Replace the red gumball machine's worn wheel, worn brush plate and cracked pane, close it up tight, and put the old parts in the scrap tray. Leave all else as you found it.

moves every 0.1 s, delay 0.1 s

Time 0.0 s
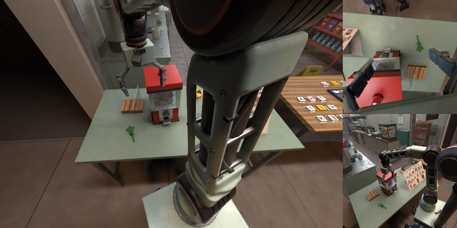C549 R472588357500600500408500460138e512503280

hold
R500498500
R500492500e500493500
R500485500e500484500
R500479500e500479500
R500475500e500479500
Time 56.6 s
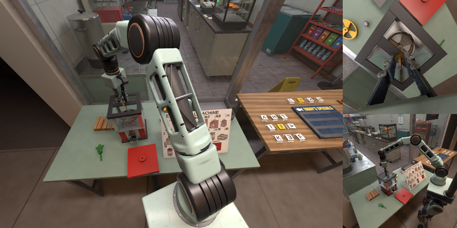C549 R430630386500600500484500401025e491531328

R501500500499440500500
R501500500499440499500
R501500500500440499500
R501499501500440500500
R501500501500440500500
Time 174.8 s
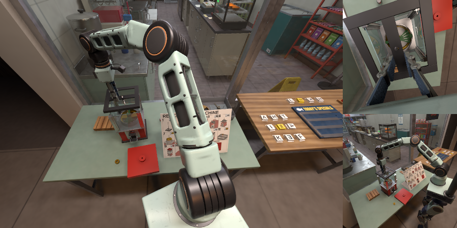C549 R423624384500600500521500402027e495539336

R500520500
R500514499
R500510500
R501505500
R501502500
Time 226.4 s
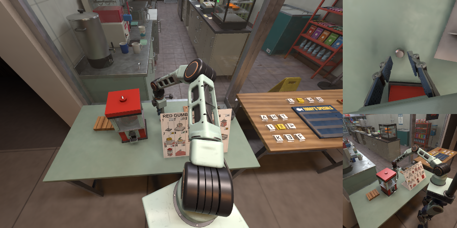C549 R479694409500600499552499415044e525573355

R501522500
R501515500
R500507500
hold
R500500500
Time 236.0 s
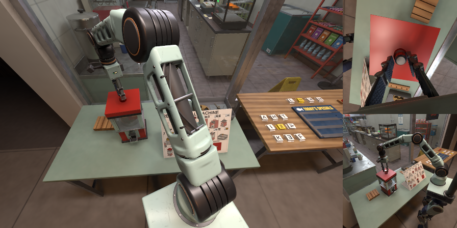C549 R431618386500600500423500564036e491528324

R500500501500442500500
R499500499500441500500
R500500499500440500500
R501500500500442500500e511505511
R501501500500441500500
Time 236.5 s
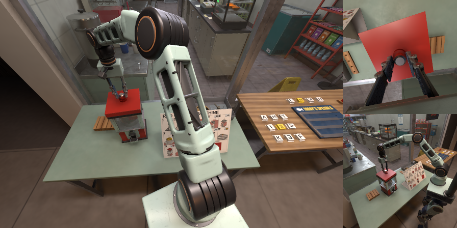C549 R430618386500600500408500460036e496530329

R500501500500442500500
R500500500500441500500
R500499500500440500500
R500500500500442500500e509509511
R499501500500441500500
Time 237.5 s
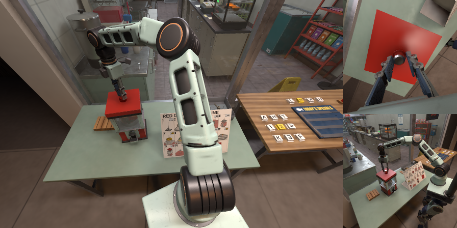C549 R431618385500600500587500451036e505539339

R500500500501441500500
R500500500501442500500e507512509
R500500499500445500464
R500500500500464500500
R500500500500488500500
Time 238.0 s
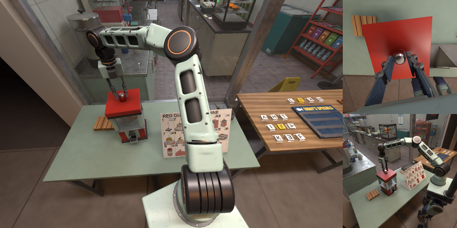C549 R431618385500600500587500550034e508544343

R500500500500520500500
R499500499500547500500
R500500499500558500500e494490493
R500500500500559500500
R501500500500559500500
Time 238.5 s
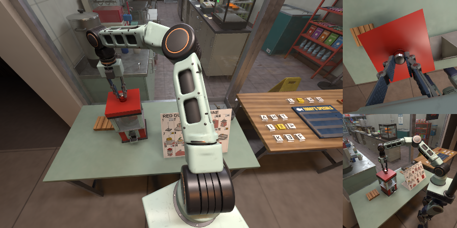C549 R431618385500600500600500490028e506540340

R501500500500560500500
R501500499500560500500
R502500499500561500500e494491492
R502500499500560500500
R502500499500561500500
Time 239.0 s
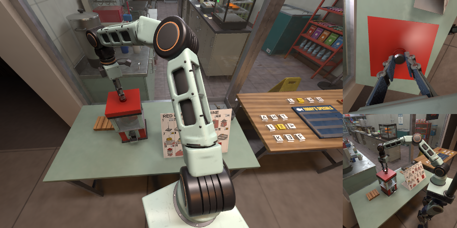C549 R430618385500600500534500406028e502535335

R502500498500559500500
R502500498500559499500
R502500498499559499500
R502500498499560500500e492495492
R502500498500561500500
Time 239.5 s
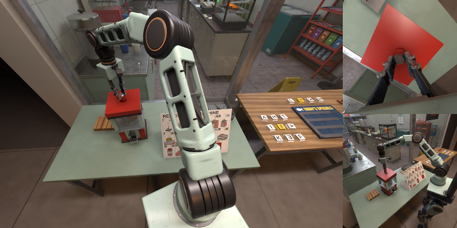C549 R430618386500600500430500429028e496531329

R501500497499559500500
R501500497499560500500
R501500497499559500500e492496493
R500500497499560500500
R500500497500560500500
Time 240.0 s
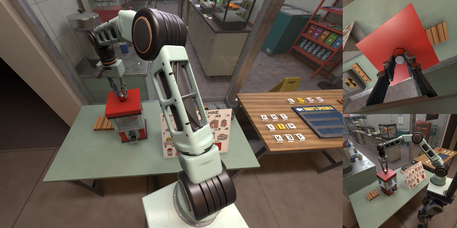C549 R431618387500600500405500532028e491528325

R500500497500559500500
R499500497500560500500
R499500497500561500500
R499500498500555500500e493498494
R499500498500535500500
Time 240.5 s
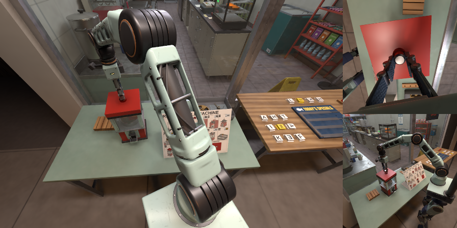C549 R432618386500600500488500599028e486527320

hold
hold
R499500498500500500500
hold
hold
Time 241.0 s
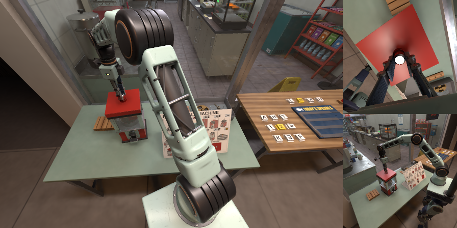C549 R432619386500600500509500600028e486527320

R499500498500497500515
R499500498500491500508
R499500498500472500500
R500500500500452500500
R500501501500443500500
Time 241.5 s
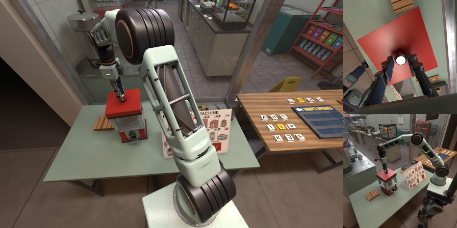C549 R431618386500600500480500598036e487527321

R500501501500441500500
R500500500500441500500
R501500500500441500500e512504510
R501500500500441500500
R500500501500441500500
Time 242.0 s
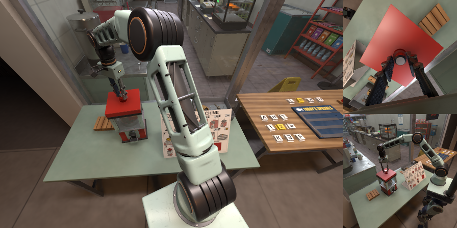C549 R431618386500600500403500526036e493529326

R499500500500441500500
R500500500500442500500
R501500500500440500500e511507511
R500500500500441499500
R500501500500441500500
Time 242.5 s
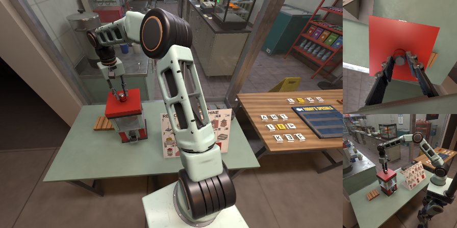C549 R430618386500600500434500425036e498531331

R499500499500441500500
R500500499500442500500e509508511
R500500500500442500500
R500500501500441500500
R500500500500442500500
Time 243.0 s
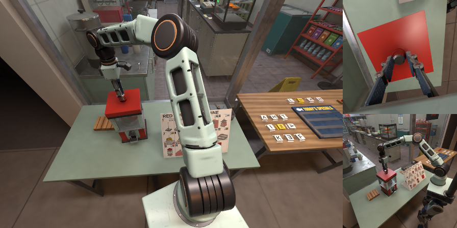C549 R431618385500600500538500407036e503536336

R500500500500441500500e508511511
R500500500500441500500
R500500500500441500500
R500500500500441500500
R500500500500442500500e506512509
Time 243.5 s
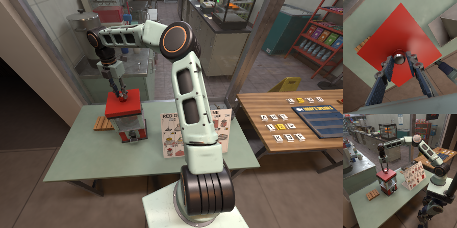C549 R431618385500600500600500492036e506541341

R500500500501444500464
R500501500501464500500
R500501500500488500500
R499501500499520500500
R499501500500546500500e496493495
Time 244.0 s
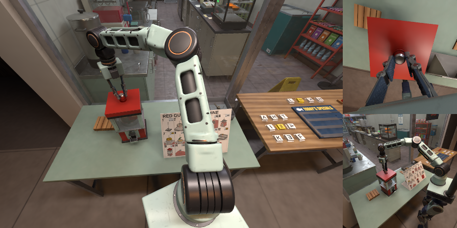C549 R431618385500600500586500551028e507543342

R500501500500558500500
R500501500500560500500
R501501500500560500500
R501501500500561500500e494491491
R501501499500560500500
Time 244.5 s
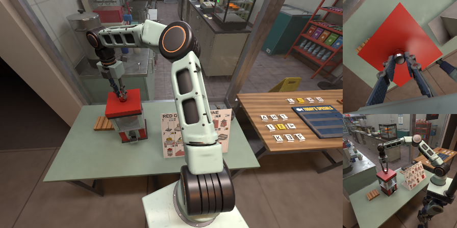C549 R431618385500600500585500448028e504538338

R502501499500560500500
R502501499500560500500
R502501499500560500500
R502501499500559499500e493493492
R502501498499559499500
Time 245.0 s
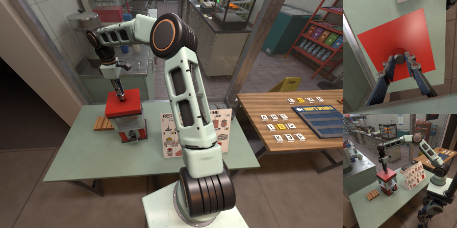C549 R430618385499600500490500401028e500533333

R502501498499559500500
R502501497499560500500
R501501497499559500500
R501501497499560500500
R501501497499561500500e491497493
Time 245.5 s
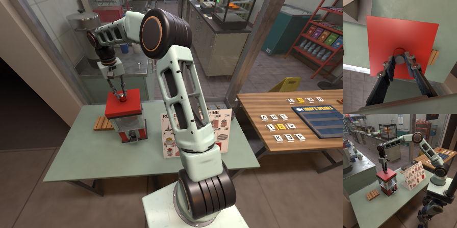C549 R430618386499600501411500455028e495530328

R501501497499559500500
R500501497499560500500
R500501497499559500500
R500501497499560501500
R500501497499560501500
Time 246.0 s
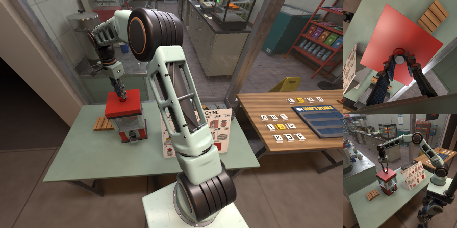C549 R431618387500600501428500570028e489528323

R499501497500560500500e492497493
R499501497500555499500
R499501497500535500500
R499500498500513500500
hold
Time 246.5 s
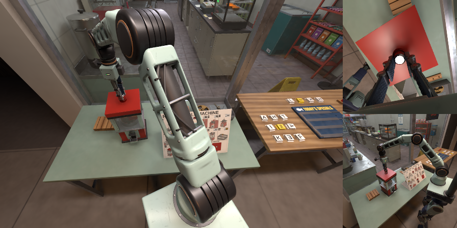C549 R432619386500600501508499600028e486527320

hold
R499500498500497500514
R499500498500492500508
R499500499500472500500
R500500501500452500500
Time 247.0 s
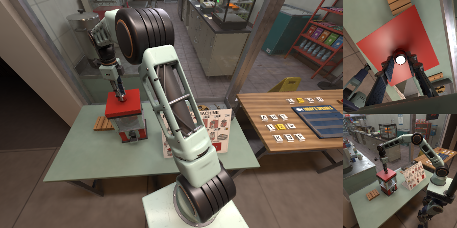C549 R432619385500600501498499600036e487527321

R500501501500443500500
R500501500500441500500
R500500499500441499500
R501500500500442499500e511505510
R500500500500440500500
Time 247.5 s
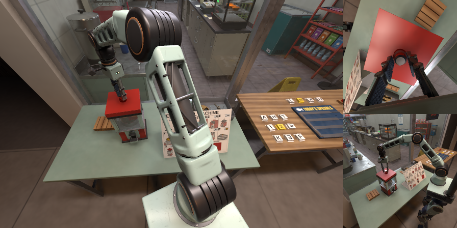C549 R431619386500600500411500546036e492528325

R500500501500442500500
R500500500500440500500
R500500500499442500500
R501500500499441500500
R500500501500441500500e511507511
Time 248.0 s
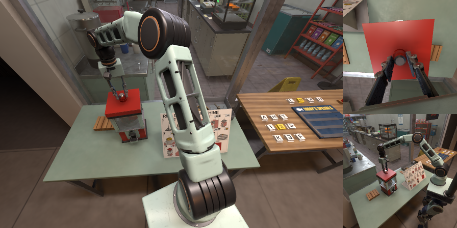C549 R430618386500600500419500441036e496531329

R500501500500442500500
R500501500500442500500
R500500500500441500500
R500500500500441500500e509509510
R500500500500442500500
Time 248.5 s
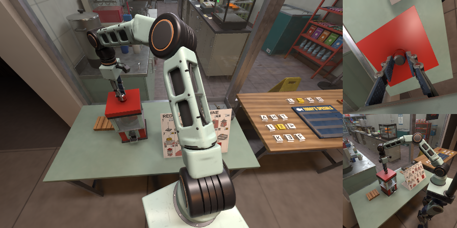C549 R431619385500600500516500401036e502535335

R500500500500441500500
R499500500500440500500e508511510
R500501500500442500500
R500501500500441500500
R500500500500440500500
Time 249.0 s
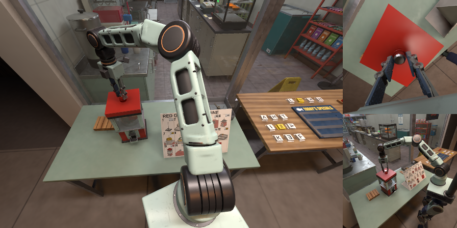C549 R431619385500600500596500471036e506540340

R500500500500442500500e507512510
R500500500500445500464
R500500501500464500500
R500500500500488500500
R500500500500520500500
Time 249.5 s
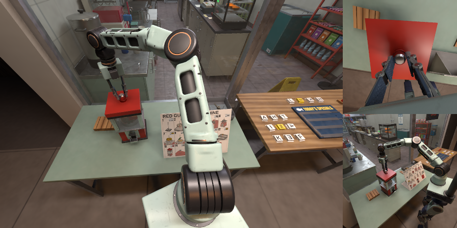C549 R432619385500600500584500554029e508545343

R500500500500547500500
R500499500500558500500e496490492
R500499500500560500500
R501500500500561500500
R501500500500561500500
